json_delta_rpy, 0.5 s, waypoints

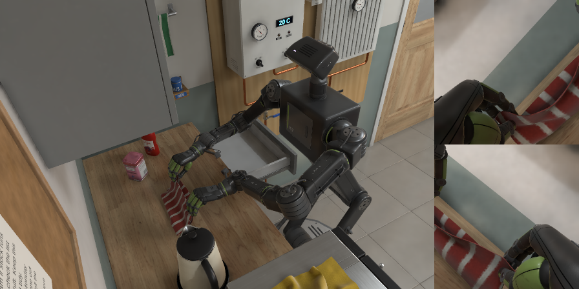R 590 -189 985, 63 19 -76, 71 25 65, 0, tips 15 45 122, 18 60 126, 4 56 124, -13 52 122, -28 54 110. L 596 10 987, 67 5 -74, -74 20 -65, 0, tips 18 -48 121, 27 -59 126, 4 -54 124, -12 -51 122, -28 -53 109. Base. Camera 802 875 2002, -29 -73 -62, -90 43 -9

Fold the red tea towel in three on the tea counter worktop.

{"right": {"position": {"x": -2.7, "y": -0.5, "z": -1.2}, "rotation": {"roll": -0.1, "pitch": 0.3, "yaw": 0.0}, "thumb": {"thumb_x": 4.6, "thumb_y": 24.5, "thumb_z": -13.2}, "index": {"index_x": 1.8, "index_y": -20.7, "index_z": -8.4}, "middle": {"middle_x": 1.0, "middle_y": -7.0, "middle_z": -3.0}, "ring": {"ring_x": 0.0, "ring_y": 0.9, "ring_z": 0.0}, "little": {"little_x": 0.9, "little_y": 0.9, "little_z": 0.0}}, "left": {"position": {"x": -4.5, "y": -0.1, "z": -2.0}, "rotation": {"roll": 0.0, "pitch": 0.3, "yaw": 0.1}, "thumb": {"thumb_x": 1.1, "thumb_y": -23.5, "thumb_z": -13.7}, "index": {"index_x": -6.6, "index_y": 19.9, "index_z": -8.4}, "middle": {"middle_x": 0.2, "middle_y": 6.9, "middle_z": -3.6}, "ring": {"ring_x": 0.0, "ring_y": -1.7, "ring_z": 0.0}, "little": {"little_x": 0.1, "little_y": -0.9, "little_z": 0.0}}, "base": {"forward": 0.3, "left": -0.1, "turn_left": 0.0}}
